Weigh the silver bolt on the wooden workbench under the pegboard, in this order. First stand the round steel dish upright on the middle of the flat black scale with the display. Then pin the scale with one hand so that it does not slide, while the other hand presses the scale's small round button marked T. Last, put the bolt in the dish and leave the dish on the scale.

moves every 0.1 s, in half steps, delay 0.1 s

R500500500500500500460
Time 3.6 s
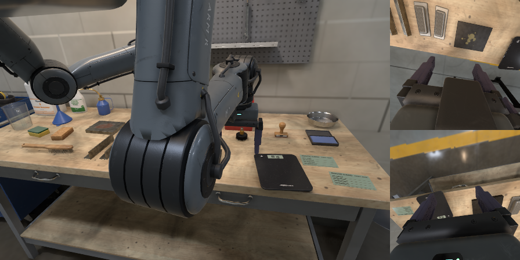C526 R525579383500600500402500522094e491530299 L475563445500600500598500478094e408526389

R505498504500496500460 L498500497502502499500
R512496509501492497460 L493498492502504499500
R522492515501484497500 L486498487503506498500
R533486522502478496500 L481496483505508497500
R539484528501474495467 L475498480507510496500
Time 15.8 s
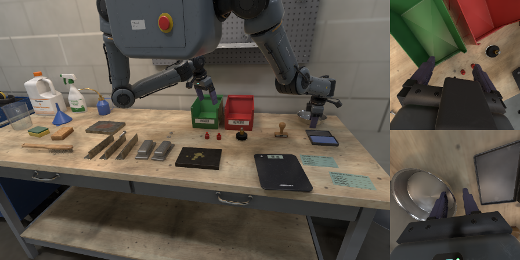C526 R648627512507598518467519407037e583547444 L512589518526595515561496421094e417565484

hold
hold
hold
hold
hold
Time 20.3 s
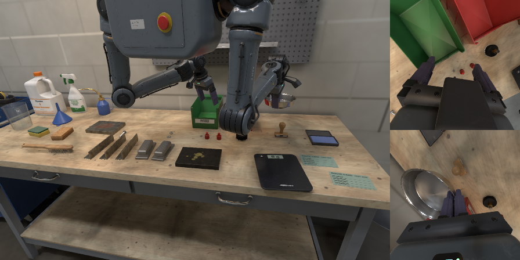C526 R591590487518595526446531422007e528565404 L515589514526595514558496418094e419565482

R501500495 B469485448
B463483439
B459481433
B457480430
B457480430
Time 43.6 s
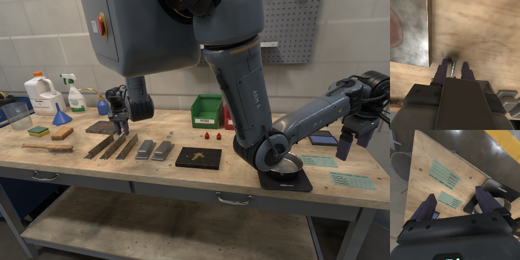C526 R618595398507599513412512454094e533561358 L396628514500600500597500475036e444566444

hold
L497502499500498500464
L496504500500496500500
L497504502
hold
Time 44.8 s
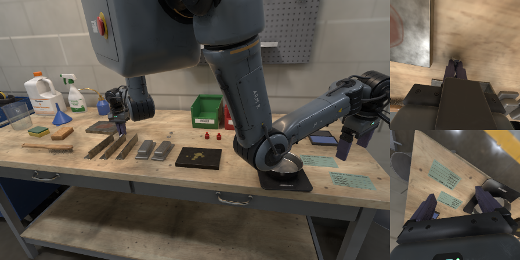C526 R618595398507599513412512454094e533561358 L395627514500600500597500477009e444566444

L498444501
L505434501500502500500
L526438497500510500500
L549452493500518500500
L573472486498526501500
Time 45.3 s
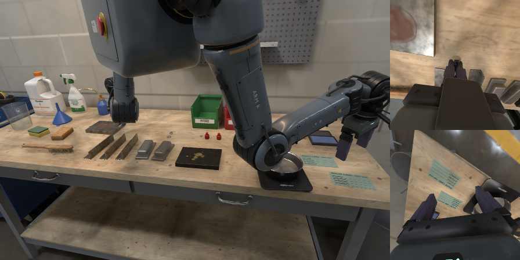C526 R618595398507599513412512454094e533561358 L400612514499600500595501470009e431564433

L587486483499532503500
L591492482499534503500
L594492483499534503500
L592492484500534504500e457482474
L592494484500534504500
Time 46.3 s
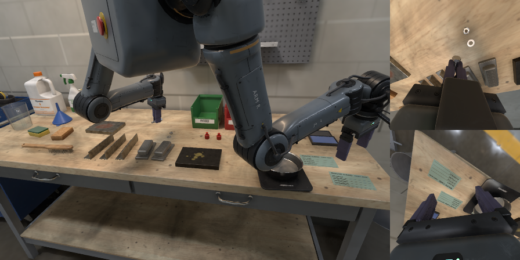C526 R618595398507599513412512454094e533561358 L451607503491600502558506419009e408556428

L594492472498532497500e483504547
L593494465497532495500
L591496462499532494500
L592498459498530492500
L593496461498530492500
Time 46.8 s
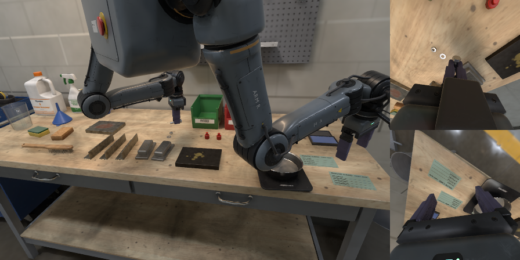C526 R618595398507599513412512454094e533561358 L476606493496600502532503405009e407558439

L595496460498530492500
L593498461496530493500
L594496458496530493500
L595494457497530495500
L592494459499530494500
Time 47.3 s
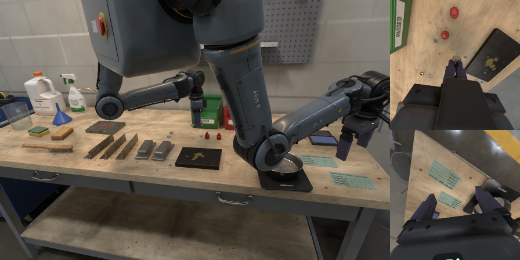C526 R618595398507599513412512454094e533561358 L502605481501600499503499400009e419563446

L592494459498530492500
L592496455496530493500
L591496453498530492500
L582496451502530492500
L570496446505532493500
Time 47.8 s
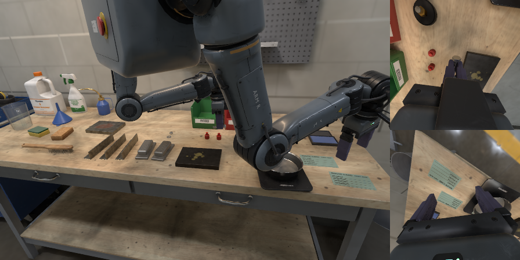C526 R618595398507599513412512454094e533561358 L527604468507600497474499403009e436566448

L563498441508532493500
L559500439509532492500
L557500438511532491500
L558500437511532491500
L558500437511530491500
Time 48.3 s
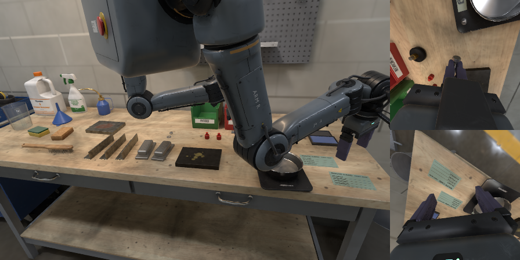C526 R618595398507599513412512454094e533561358 L543604451514599504446511416009e447565454

L557498435508532491500
L557498435509532492500
L560500436509530492500
L560506436509528492500
L554516437506524494500
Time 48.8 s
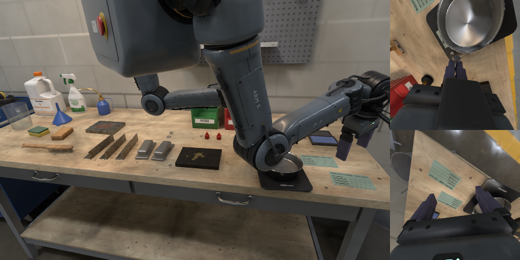C526 R618595398507599513412512454094e533561358 L558604435522597508427522435009e458564456

L545524446502514496500
L538528458501506497500
L527524471
L519516480
L508508491
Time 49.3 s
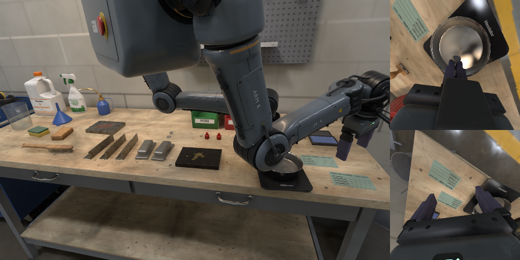C526 R618595398507599513412512454094e533561358 L569611422525596508422526443009e471561452

hold
hold
L500502500
L502506499
L502508499
L501510497
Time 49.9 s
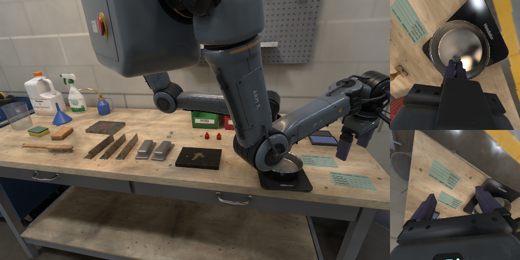C526 R618595398507599513412512454094e533561358 L570612422526596508422526443009e472560452

L499510498
L500510500
L502512499
L502512499
L501510497
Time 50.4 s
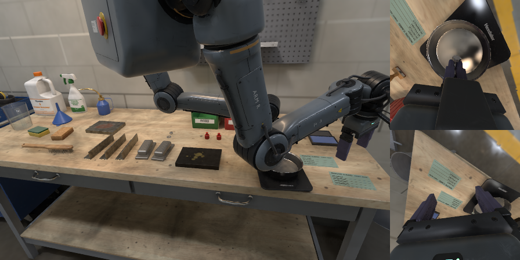C526 R618595398507599513412512454094e533561358 L570615421526596508422526443009e472560451

L501510497
L502510499
L502510499
L500512500
L500512500
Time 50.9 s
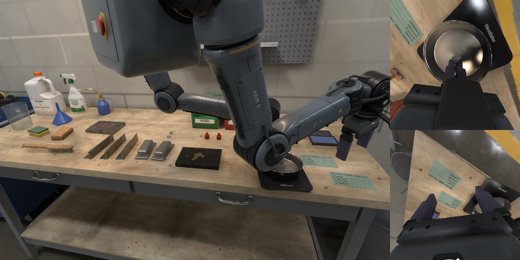C526 R618595398507599513412512454094e533561358 L570618421526596508422526443009e472560451

L500510500
L502510499
L500510500
L500508500
L500500500
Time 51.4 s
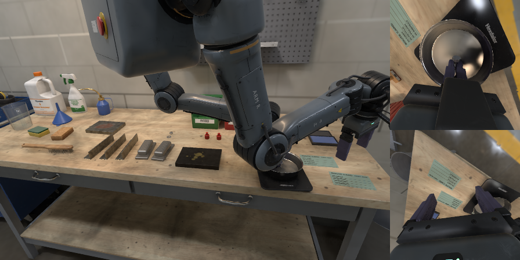C526 R618595398507599513412512454094e533561358 L570620421525596508422525443009e473560451

hold
hold
hold
hold
hold
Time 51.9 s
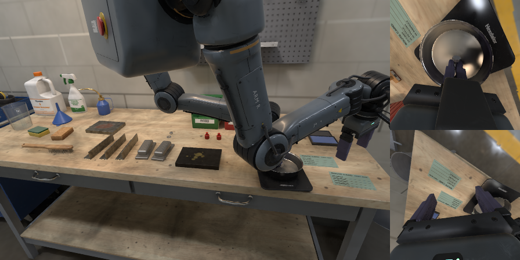C526 R618595398507599513412512454094e533561358 L570620421526596508422526443009e472560451

L498500501500500500518
hold
hold
hold
L496502498
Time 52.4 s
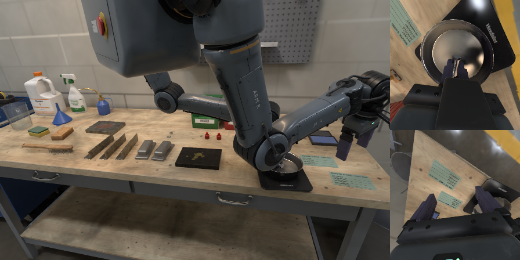C526 R618594398507599513412512454094e533561358 L571620421526596508422526442026e472560451

hold
hold
hold
hold
L499502498
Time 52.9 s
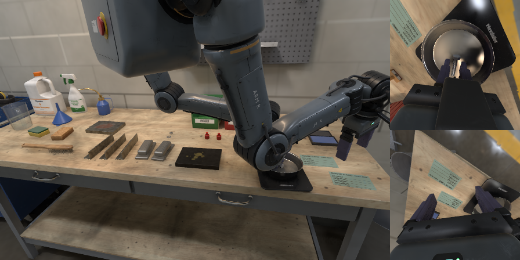C526 R618595398507599513412512454094e533561358 L570620421526596508422526443026e472560451

L499500498
hold
L497494499
L497486499
L498476501
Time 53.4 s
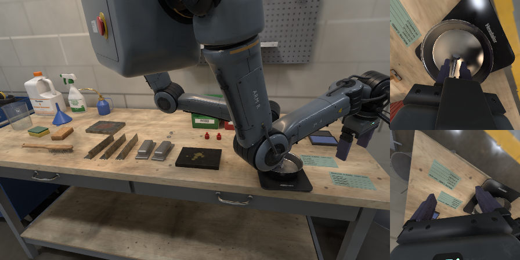C526 R618595398507599513412512454094e533561358 L570619421526596508422526443027e472560451

L497466502
L496462500
L496462500
L497464499
L498468501
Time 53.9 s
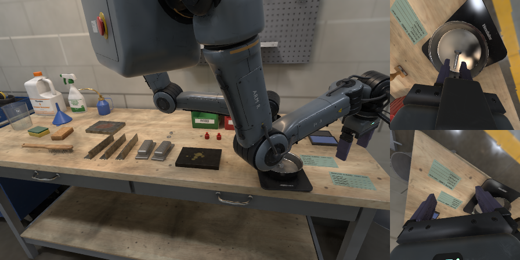C526 R618595398507599513412512454094e533561358 L569609421526596508422526442027e471561452

L498478501
hold
L500498500
hold
hold
L492496509500496500540
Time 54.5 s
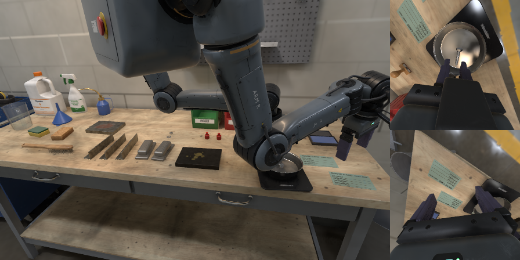C526 R618595398507599513412512454094e533561358 L569605421526596508422526442027e471560452

L481492520500494500540
L469490534497492499540
L460486543497488499540
L454484552497484499540
L451482556495484499540
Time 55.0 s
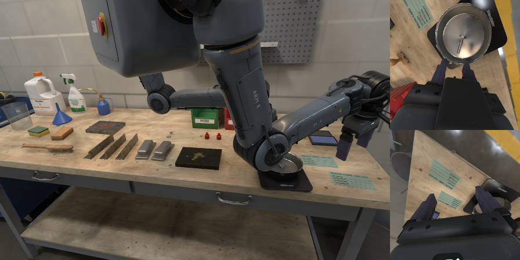C526 R618595398507599513412512454094e533561358 L561602429526596509427525436048e464562456

L450480558495484499539
L448480558497484499500
L448480558497484499500
L450480558496484500500
L449482557496484500500
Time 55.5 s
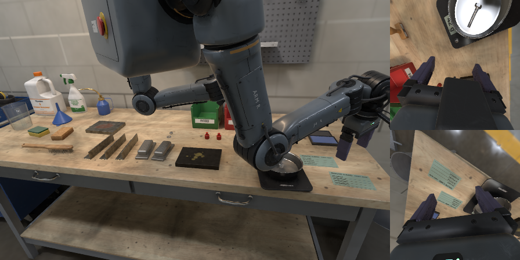C526 R618595398507599513412512454094e533561358 L546596447525596508440522423094e445565460

L451482556497484499500
L456484548497486499500
L463488540497488499500
L473490529497492499500
L483494519500494500500
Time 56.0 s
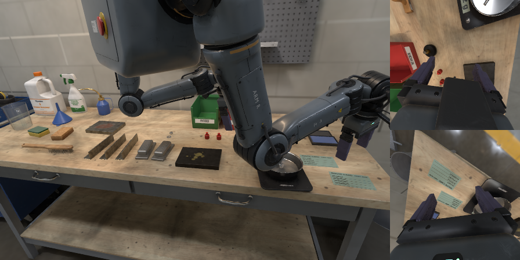C526 R618595398507599513412512454094e533561358 L534592459526596508449520416094e433565457

L492496509
L498498504
hold
hold
hold
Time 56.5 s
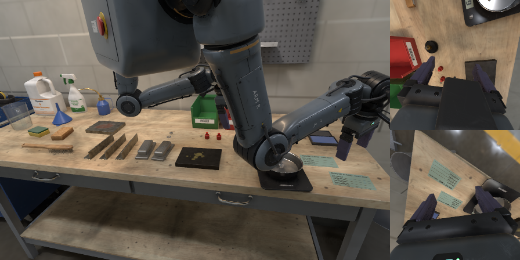C526 R618595398507599513412512454094e533561358 L533591461525596509451521416094e433565458

hold
hold
hold
hold
hold
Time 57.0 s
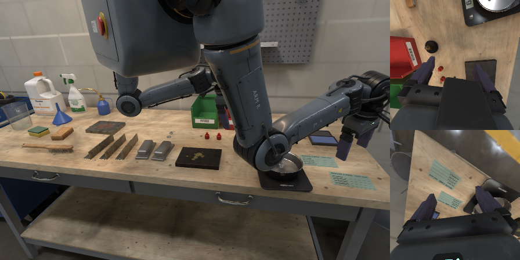C526 R618595398507599513412512454094e533561358 L533591461525596509451521416094e433565458

done
